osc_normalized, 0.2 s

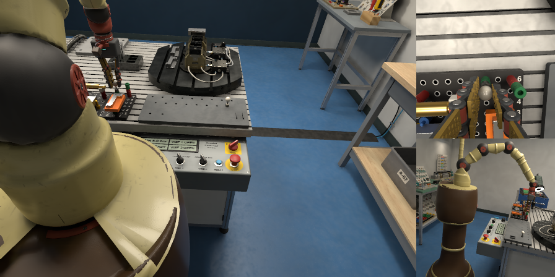R 716 23 982, 0 0 -100, -23 -97 0, 19. Base. Camera -250 -154 1505, 72 -18 -67, -21 -98 4

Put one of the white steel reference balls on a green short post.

[0.000, 0.000, 0.000, 0.000, 0.000, 0.000, 0.54, 0.000, 0.000, 0.000]
